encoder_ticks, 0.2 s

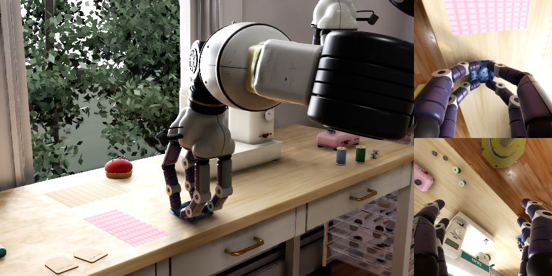R joints 124 15 -89 91 -58 98 141, 571 0 1016, 0 0 -100, -48 88 0, 202, tips 29 -117 235, 29 116 235, -29 116 235, -29 -116 235. L joints 120 59 -113 104 -81 74 19, 742 454 789, 22 -10 -97, 89 -39 25, 15, tips 29 21 235, 29 -20 234, -29 -20 234, -29 20 234. Torso joints 384. Camera 139 1418 1209, 49 -84 -23, -86 -50 0
3464,2216,1030,3089,1387,3158,3647,202,29,-117,235,29,116,235,-29,116,235,-29,-116,235,3412,2720,759,3235,1128,2893,2268,15,29,21,235,29,-20,234,-29,-20,234,-29,20,234,384

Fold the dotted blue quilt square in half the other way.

3464,2217,1030,3089,1387,3158,3646,202,29,-117,235,29,116,235,-29,116,235,-29,-116,235,3410,2706,758,3220,1137,2907,2265,25,29,28,235,29,-27,234,-29,-29,234,-29,27,234,384
